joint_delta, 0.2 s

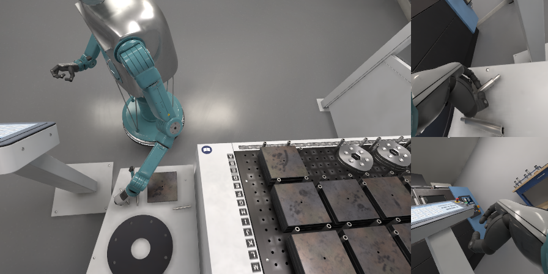R joints -6 21 -20 68 8 62 80, 389 -195 114, 53 84 6, 75 -50 42, 14, tips 18 26 106, 18 67 108, 6 43 74. L joints 1 32 18 73 54 -42 -32, 407 525 -2, 0 0 -100, -100 -6 0, 1, tips 18 -34 106, 20 -57 108, 6 -44 67. Torso joints 241. Base. Camera 253 793 1217, -29 -25 -92, -82 56 10

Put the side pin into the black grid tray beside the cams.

R500500500500500500500501t500500500i500500500m500500500 L497501502508497496506499t501492496i501509495m500500498 B500500500
